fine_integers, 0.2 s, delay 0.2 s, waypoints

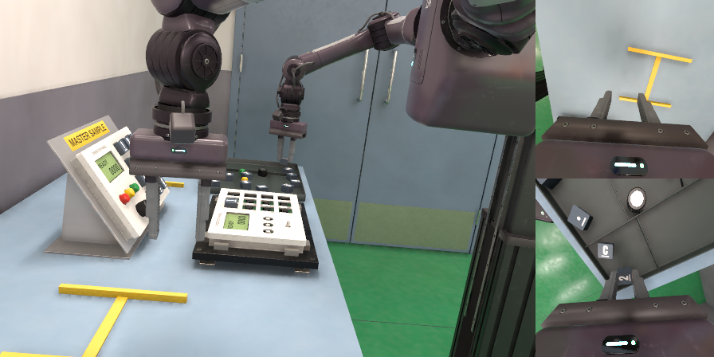R 420 -541 45, 0 0 -100, 97 -23 0, 25. L 445 381 150, 0 0 -100, 97 26 0, 46. Base. Camera 263 893 378, 14 -95 -27, -98 -17 9
41989,-54117,4456,24628,19489,-22,2475,44495,38138,15041,-19079,-24939,-7,4633,0,0,0

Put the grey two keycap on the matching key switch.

42190,-51173,10065,26106,17494,-171,0,44465,38219,15031,-19084,-24947,-2,4633,44,-10,-4
